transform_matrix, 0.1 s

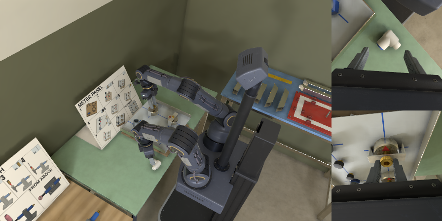R 478 -98 115, -36 0 -93, 0 -100 0, 26. L 304 208 84, -20 -16 -97, -64 77 0, 78. Base. Camera -79 997 1296, 28 -65 -70, -87 -48 10
right matrix: 0.933 -0.003 -0.360 0.478 -0.003 -1.000 -0.001 -0.098 -0.360 0.002 -0.933 0.115; gripper: 0.026
left matrix: -0.741 -0.641 -0.201 0.304 -0.619 0.768 -0.165 0.208 0.260 0.002 -0.966 0.084; gripper: 0.078
base: 0.000 0.000 0.000

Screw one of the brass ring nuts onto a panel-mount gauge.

right matrix: 0.933 -0.002 -0.359 0.478 -0.003 -1.000 -0.003 -0.099 -0.359 0.004 -0.933 0.115; gripper: 0.037
left matrix: -0.741 -0.641 -0.201 0.304 -0.620 0.768 -0.164 0.208 0.259 0.003 -0.966 0.084
